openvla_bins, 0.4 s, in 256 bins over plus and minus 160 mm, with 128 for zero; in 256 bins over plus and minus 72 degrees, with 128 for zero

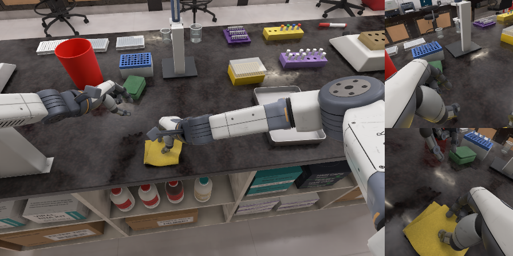R -92 51 646, -33 65 69, -37 -76 54, 14, tips 15 27 124, 15 68 125, 6 43 75, -10 40 66, -22 39 60. L -196 -67 649, 51 39 77, 0 89 -45, 17, tips 15 -24 124, 15 -69 125, 6 -44 74, -10 -40 66, -21 -39 60. Camera 564, 0 -60 -80

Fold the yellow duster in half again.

134 156 107 128 126 125 40 128 127 128 127 127 128 128 128 128 128 128 128 128 128 128 128 128 128 128 128 128 47 128 128 128 128 128 128 128 128 128 128 128 128 128 128 128
